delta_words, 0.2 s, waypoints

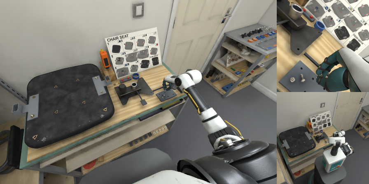R 194 607 521, -4 100 6, -59 -7 80, 1, tips 15 39 124, 24 54 126, 6 57 126, -10 42 59, -22 41 54. Base. Head -20 50. Camera 677, 0 78 63, 100 0 0

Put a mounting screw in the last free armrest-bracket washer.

R left 9 up 16 near 1 ccw 2 close 1t500506498i499497499m500497499r500500500l500500500 B500500500
